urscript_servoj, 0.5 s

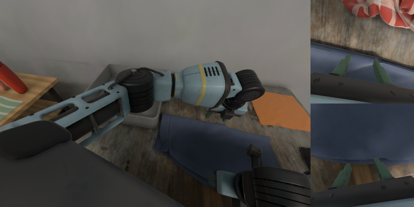R joints 107 41 -94 142 -118 90 -91, 344 -131 816, 20 5 -98, 23 -97 0, 59. L joints 111 -6 -85 60 69 -89 79, 583 -75 829, 17 4 -99, 22 -97 0, 59. Torso joints 359. Base. Head 26 49. Camera 201 34 1257, 59 29 -75, 43 -90 0
servoj([1.8723, 0.7124, -1.6335, 2.4832, -2.0535, 1.5744, -1.5963]) # right
rq_move(117) # right
servoj([1.9359, -0.1119, -1.4840, 1.0466, 1.2045, -1.5480, 1.3757]) # left
rq_move(118) # left
set_torso([0.359])
set_base([0.000, 0.000, 0.0000])
set_head([0.4494, 0.8501])

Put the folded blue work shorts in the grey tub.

servoj([1.8470, 0.7020, -1.6387, 2.4866, -2.0956, 1.5997, -1.4905]) # right
servoj([1.9191, -0.1134, -1.4919, 1.0376, 1.1916, -1.5318, 1.3711]) # left
set_base([0.000, 0.000, 0.0001])
set_head([0.4513, 0.8492])
